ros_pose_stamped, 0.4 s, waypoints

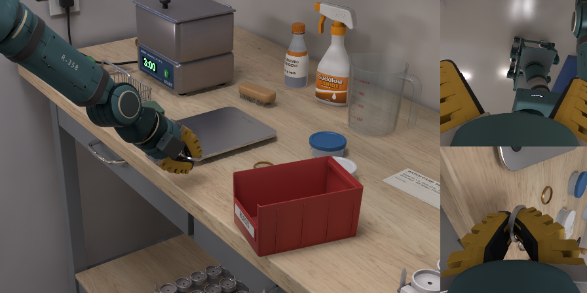R 681 102 952, 71 1 -70, 70 1 71, 0. L 484 256 1248, 0 0 -100, 0 -100 0, 87. Camera 78 -866 1551, 51 73 -45, 82 -57 0
right_pose: {position: {x: 0.6806, y: 0.1023, z: 0.9522}, orientation: {x: 0.648, y: 0.658, z: 0.275, w: 0.269}}
right_gripper: {position: 0.0000}
left_pose: {position: {x: 0.4838, y: 0.2561, z: 1.2485}, orientation: {x: -1.000, y: 0.000, z: 0.000, w: 0.000}}
left_gripper: {position: 0.0870}

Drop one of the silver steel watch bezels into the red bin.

right_pose: {position: {x: 0.7168, y: -0.0114, z: 1.0331}, orientation: {x: 0.648, y: 0.657, z: 0.275, w: 0.269}}
left_pose: {position: {x: 0.4838, y: 0.2562, z: 1.2484}, orientation: {x: -1.000, y: 0.000, z: 0.000, w: 0.000}}
